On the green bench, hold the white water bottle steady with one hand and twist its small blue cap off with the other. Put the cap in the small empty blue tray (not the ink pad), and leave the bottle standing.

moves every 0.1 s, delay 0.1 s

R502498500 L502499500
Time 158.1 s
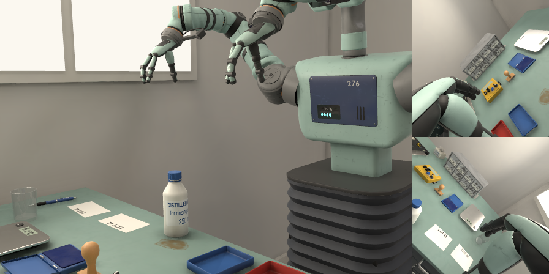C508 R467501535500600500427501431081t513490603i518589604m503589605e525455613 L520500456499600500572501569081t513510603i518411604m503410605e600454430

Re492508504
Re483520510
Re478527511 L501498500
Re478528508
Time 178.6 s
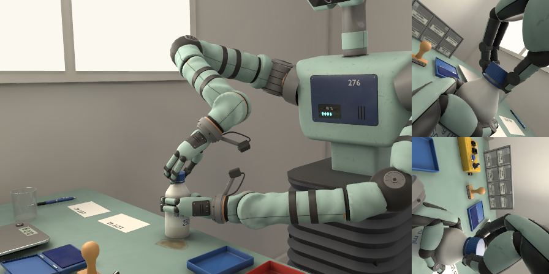C508 R482556475456582536437500422020t518522603i521557606m504551605e486482536 L478572479438506578578502562023t517480602i518443602m503446603e594558448

hold
R503499499499497500500
R503499500499491500500
R504499500499485500500
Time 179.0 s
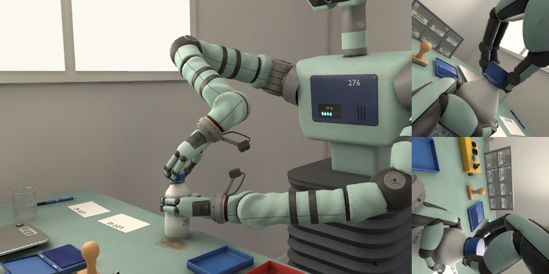C508 R481556475456583535438500422020t517522603i521557606m504551605e486482536 L478572479438506578578502562022t518480602i518443602m503446603e594558448

R504499501500483500500t499546470i494466482m499476484
R505499501500484500500
R505499499499489500500t501545471m499479486 Lt502457477i499526490
Rt509541473i493463480m498481489
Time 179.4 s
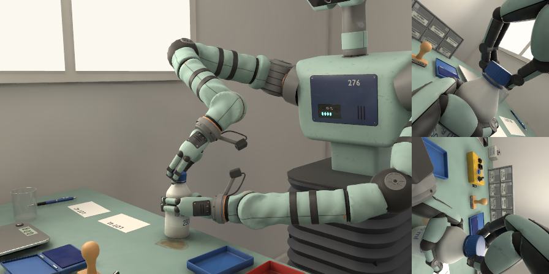C508 R481557475449582525455500411009t508529601i520555606m505545602e483484543 L478572479438506578578502562022t518480601i518445602m504447603e594558448

Rt513532476i495473485m498481489
Rt514529478i495475486m498479486 Li499522492
Rt514527481i495477487m497477485
Rt511516492i497488494m499487493
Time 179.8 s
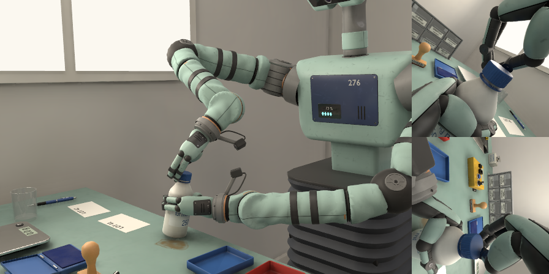C508 R481556475448583523458499409000t505544596i519544603m505546604e483484545 L478571480438506578578503562020t514481601i518447601m504448602e594559448

Rt507486507i501511502m500510501
Rt507463508i502527501m501526501
Rt508458507i505530501m501525501
Rt511460502m501519500
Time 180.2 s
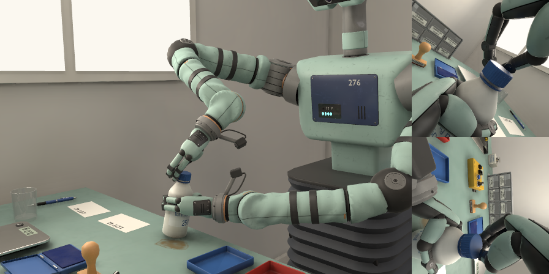C508 R482556475449583523459499409009t503534601i518555606m504556605e483484545 L478571480438506578578503562021t515481601i518447601m504448602e594558448

Rt507481499i501508500
Rt502497499i500501500
Rt499504500
Rt499505500
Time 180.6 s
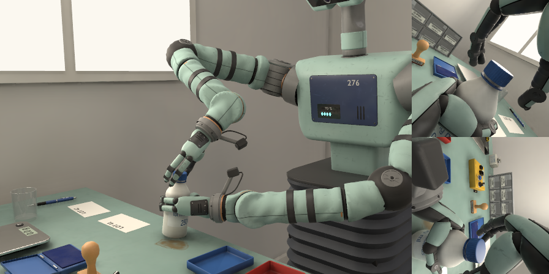C508 R482557475449583523459500409064t514499604i520575606m505575605e483484544 L477572480439507579579501561020t516480601i518447601m503449602e593557447

hold
hold
hold
R499498500500505500500 L500501500t502461483i499519494m501505498
